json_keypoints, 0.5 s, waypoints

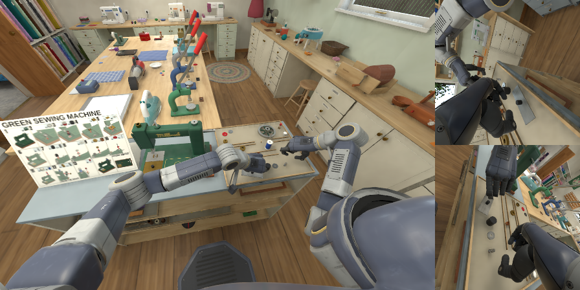R 425 -427 77, 14 -10 -99, 57 82 0, 14, tips 18 27 106, 17 68 108, 7 44 74, -10 40 66, -21 39 59. L 413 -237 57, 46 -15 -87, 32 95 1, 14, tips 17 -27 106, 17 -67 107, 6 -44 74, -10 -40 66, -22 -39 60. Base. Head -11 50. Camera 109 -18 624, 63 -13 -77, -20 -98 0
{"right": {"points": [408.0, -415.2, 194.9, 415.2, -440.7, 76.6, 434.7, -412.7, 76.6], "thumb": [17.7, 26.8, 106.1], "index": [17.1, 67.8, 108.0], "middle": [6.6, 44.0, 74.2], "ring": [-10.2, 40.4, 66.1], "little": [-21.4, 39.0, 59.5]}, "left": {"points": [356.9, -218.9, 162.2, 418.0, -221.3, 57.6, 407.0, -253.4, 57.4], "thumb": [16.7, -26.6, 106.4], "index": [17.2, -67.2, 107.4], "middle": [6.2, -43.9, 74.2], "ring": [-9.8, -40.1, 66.3], "little": [-21.6, -38.7, 59.8]}, "base": [0.0, 0.0, 0.000], "head": [-0.200, 0.869]}

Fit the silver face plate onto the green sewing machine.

{"right": {"points": [408.1, -414.3, 194.5, 415.2, -439.9, 76.3, 434.8, -411.8, 76.3], "thumb": [18.1, 26.0, 106.2], "middle": [6.6, 44.1, 73.6], "little": [-21.2, 39.0, 58.9]}, "left": {"points": [364.1, -234.2, 133.8, 426.2, -237.6, 29.8, 415.0, -269.7, 29.7], "thumb": [16.7, -26.5, 106.4], "index": [16.9, -67.2, 107.4], "middle": [6.2, -43.9, 74.3], "ring": [-9.8, -40.9, 65.8], "little": [-21.2, -38.5, 59.2]}, "base": [0.1, 0.1, 0.000]}
